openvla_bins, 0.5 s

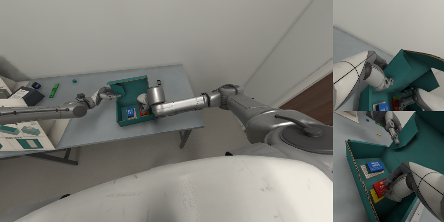R -140 -12 724, 0 53 85, -75 -56 35, 11, tips 16 37 134, 24 65 135, 6 64 135, -11 66 131. L -279 -99 676, 92 2 39, 23 77 -59, 11, tips 17 -41 133, 25 -68 135, 7 -68 135, -11 -68 132. Base. Head -13 58. Camera 648, 0 -53 -85

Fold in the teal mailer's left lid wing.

128 128 128 128 128 128 41 128 128 128 128 128 128 128 128 128 128 128 128 116 130 125 128 128 128 99 125 145 130 128 119 129 128 119 129 128 119 128 128 128 128 128 128
